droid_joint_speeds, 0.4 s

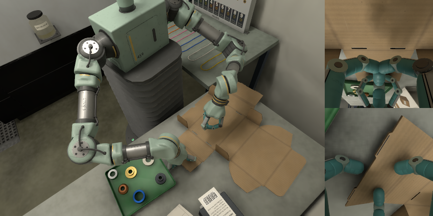R joints 62 45 -82 102 -126 82 121, 466 -179 9, 0 27 -96, 0 96 27, 48, tips 0 -32 133, 27 17 133, -28 16 133. L joints 58 23 -68 101 -139 97 70, 466 -8 65, 0 -40 -92, 87 45 -20, 0, tips 0 7 132, 5 -2 133, -5 -2 133. Torso joints 366. Base. Camera 719 -405 869, -49 34 -80, 68 72 -12

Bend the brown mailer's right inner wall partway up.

[-0.01, 0.00, 0.01, -0.01, 0.02, -0.02, -0.01, 0.66, 0.000, 0.000, 0.000, 0.000, 0.000, 0.000, 0.000, 0.000, 0.000, -0.15, -0.32, -0.09, -0.35, -0.15, -0.22, 0.03, 0.83, 0.000, 0.000, 0.000, 0.000, 0.000, 0.000, 0.000, 0.000, 0.000, 0.000, 0.000, 0.000, 0.000]
